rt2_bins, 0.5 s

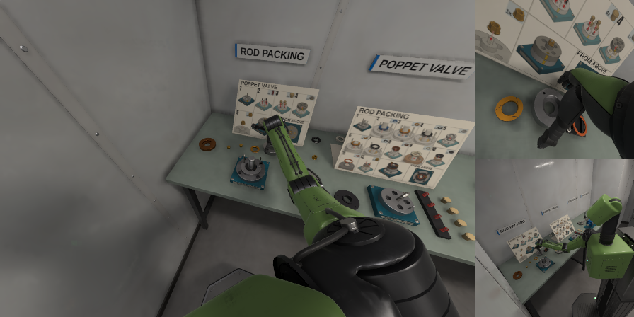R 602 -465 50, 0 0 -100, 59 -80 0, 96, tips 15 -23 117, 21 116 118, 4 117 119, -13 118 115. Base. Head -26 49. Camera 121 -34 634, 59 -29 -75, -44 -90 0

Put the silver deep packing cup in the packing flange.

0 128 127 127 128 128 128 0 128 128 128 128 128 128 128 128 128 128 128 128 128 128 128 128 128
